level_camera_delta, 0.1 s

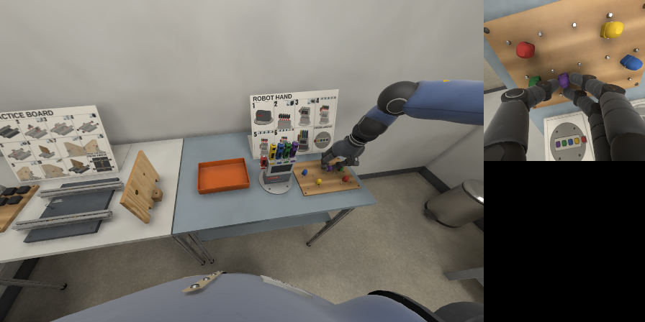R 404 576 474, -6 98 16, -99 -8 14, 11, tips 0 -20 176, 15 18 178, -15 8 178. Base. Camera 612, 0 75 66, 100 1 0

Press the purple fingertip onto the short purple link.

R499500500500500500489t500509497i500493498m500496497 B500500500
